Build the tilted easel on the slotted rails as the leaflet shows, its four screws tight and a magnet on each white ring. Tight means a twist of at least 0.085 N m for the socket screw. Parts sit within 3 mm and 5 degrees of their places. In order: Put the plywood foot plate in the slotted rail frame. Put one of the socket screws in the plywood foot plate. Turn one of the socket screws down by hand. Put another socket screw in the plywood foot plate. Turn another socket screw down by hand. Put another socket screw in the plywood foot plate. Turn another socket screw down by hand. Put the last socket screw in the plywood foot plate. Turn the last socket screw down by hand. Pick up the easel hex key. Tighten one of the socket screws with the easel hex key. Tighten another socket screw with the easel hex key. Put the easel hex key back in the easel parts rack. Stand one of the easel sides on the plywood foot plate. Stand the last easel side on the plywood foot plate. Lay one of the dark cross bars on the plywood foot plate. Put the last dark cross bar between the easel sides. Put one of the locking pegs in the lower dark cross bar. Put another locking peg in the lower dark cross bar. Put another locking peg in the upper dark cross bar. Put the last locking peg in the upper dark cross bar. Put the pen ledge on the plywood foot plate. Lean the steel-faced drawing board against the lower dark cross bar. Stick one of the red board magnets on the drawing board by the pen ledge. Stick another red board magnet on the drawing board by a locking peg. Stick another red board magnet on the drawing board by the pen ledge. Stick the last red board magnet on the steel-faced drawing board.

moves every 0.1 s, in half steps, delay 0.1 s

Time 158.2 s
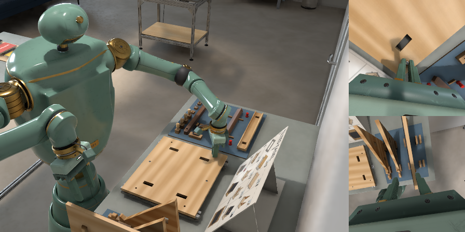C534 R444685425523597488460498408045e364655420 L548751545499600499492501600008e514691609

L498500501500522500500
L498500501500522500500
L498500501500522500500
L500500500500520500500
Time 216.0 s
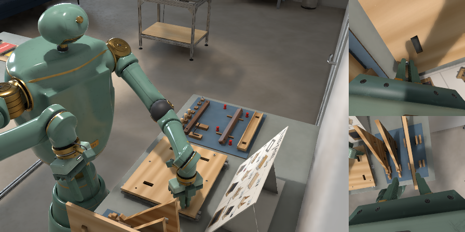C534 R444685425523597488460498408045e364655420 L515751474500600500593500538009e492696544

L498498501500532500500
hold
hold
L498498501500500500507
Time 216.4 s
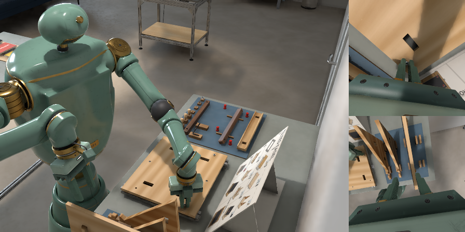C534 R444685425523597488460498408045e364655420 L515751474500600500599500516009e493696544

hold
hold
hold
hold
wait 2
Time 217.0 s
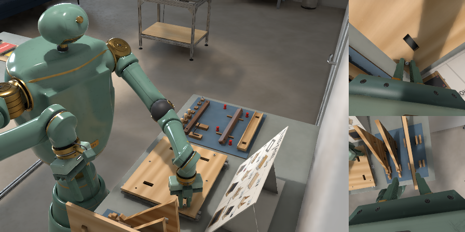C534 R444685425523597488460498408045e364655420 L515751474500600500599500516016e493696544

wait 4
L500500500500486500500
L500500500500462500500
L500498500500444500500
L498498501500438500500
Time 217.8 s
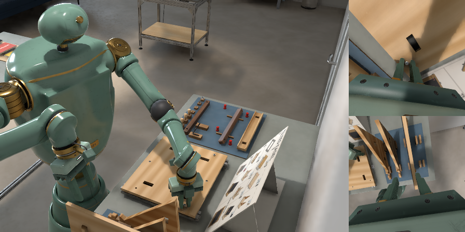C534 R444685425523597488460498408045e364655420 L515751474500600500596500529016e493696544

L500500503500438500500
L501500502500438500500
L500498500500436500500
L498498501502436499500
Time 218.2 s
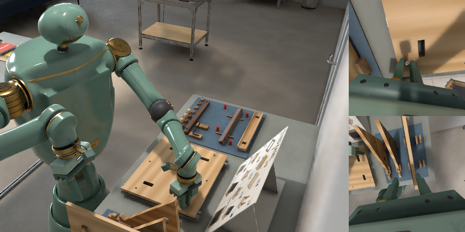C534 R444685425523597488460498408045e364655420 L515751475500600500569500573016e492696544

L498498501502438499500
L498498501499438498500
L500500500499438498500
L501500502500436500500
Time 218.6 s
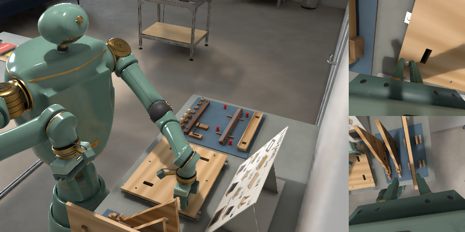C534 R444685425523597488460498408045e364655420 L515751475500600500529500596016e491697543

L498498501500436500500
L498498501500438500500
L498500501500438500500
L500500503500438500500
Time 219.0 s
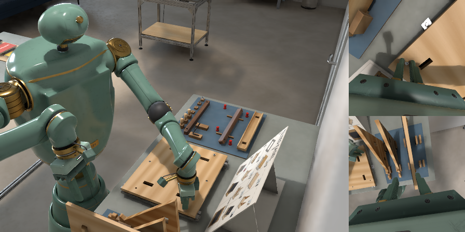C534 R444685425523597488460498408045e364655420 L515751475500600500483500598016e490697543

L498500501500438500500
L500498500500438500500
L500498500500438500500
L500498500500436500500
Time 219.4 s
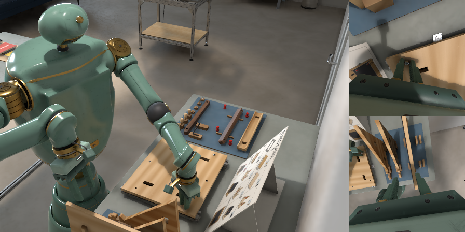C534 R444685425523597488460498408045e364655420 L515751475500600500440500580016e489698542

L498500501500438500500
L500500500500438500500
L500498500500438500500
L500498500500438500500
